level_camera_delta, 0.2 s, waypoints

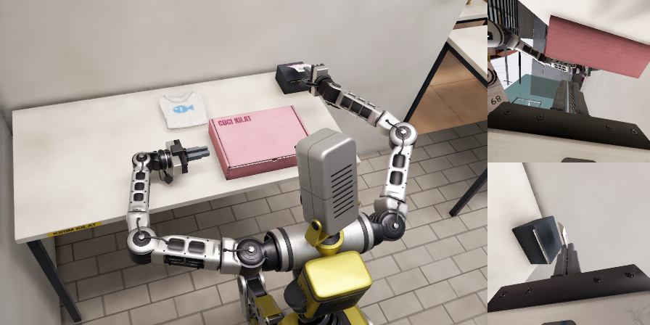R 346 1039 1349, -31 26 92, -8 -97 24, 0. L -27 1088 938, 94 1 34, -34 1 94, 10. Base. Camera 1196, 7 77 64, 100 -9 0

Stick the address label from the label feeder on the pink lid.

R500500500499500500500 L500500500501499499499 B500500500
